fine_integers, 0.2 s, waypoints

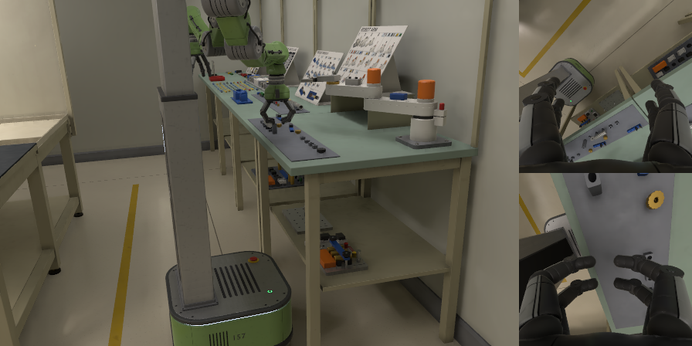R 247 46 847, 1 0 -100, 97 -25 1, 22, tips 18 -20 131, 18 19 130, -18 19 131, -18 -19 131. L 18 532 996, 1 0 -100, 68 73 1, 126, tips 18 74 147, 18 -74 147, -18 -74 147, -18 74 147. Base. Camera -232 -1575 1196, 23 93 -30, 97 -25 -4
24733,4575,84655,24878,19178,135,2223,1833,-1958,13050,1842,1865,13014,-1842,1915,13073,-1842,-1904,13071,1770,53191,99621,11557,29164,104,12610,1843,7396,14659,1842,-7408,14654,-1842,-7408,14654,-1842,7404,14655,0,0,0

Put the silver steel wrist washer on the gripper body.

24953,5050,84560,24850,19161,39,2236,1833,-1998,12999,1842,1893,13027,-1842,1944,13015,-1842,-1925,13013,2045,53722,99298,11554,29160,1,12610,1842,7400,14657,1842,-7409,14653,-1842,-7408,14653,-1842,7408,14653,1812,2960,869
